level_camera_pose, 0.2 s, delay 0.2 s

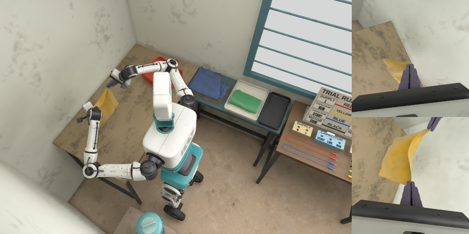R -509 1388 1101, -73 67 13, -66 -74 12, 2. L -613 1388 908, -48 67 57, -43 -74 51, 2. Base. Camera 2596, -4 85 52, 100 4 0
R373847525427567513434426512002 L347847477452567557457426551002 B500500500

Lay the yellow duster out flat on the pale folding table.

R370854525430570512431429513002 L343854476457570557457429556001
